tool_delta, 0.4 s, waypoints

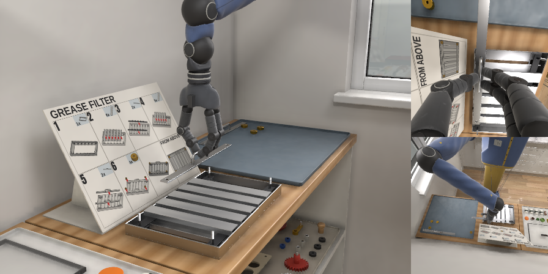R -19 373 1185, 0 100 1, 88 1 -48, 2, tips 0 -12 176, 15 12 178, -15 12 178. Base. Camera 488, 0 28 96, 100 1 0

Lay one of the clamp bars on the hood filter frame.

R406505500499500502498t500515493i500487494m500487495 B500500500
